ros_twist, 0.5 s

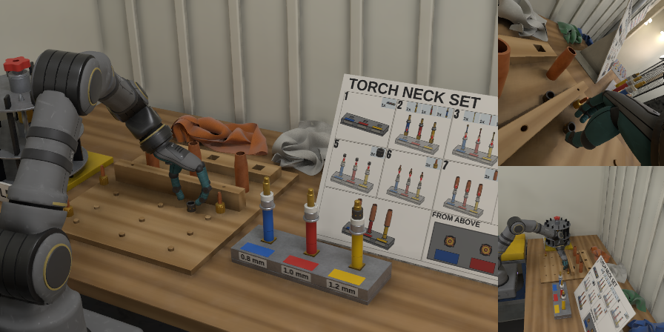R 510 41 43, 0 0 -100, 17 -99 0, 28, tips 13 19 105, 18 59 106, 4 60 106. Base. Camera -610 -789 792, 76 47 -45, 51 -86 -5

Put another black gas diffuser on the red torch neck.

twist: {linear: {x: 0.000, y: 0.000, z: -0.015}, angular: {x: 0.00, y: 0.00, z: 0.00}}
gripper: {position: 0.028}
thumb: {thumb_x: 0.000, thumb_y: 0.000, thumb_z: 0.000}
index: {index_x: 0.000, index_y: 0.000, index_z: 0.000}
middle: {middle_x: 0.000, middle_y: 0.000, middle_z: 0.000}
cmd_vel: {linear: {x: 0.000, y: 0.000}, angular: {z: 0.000}}
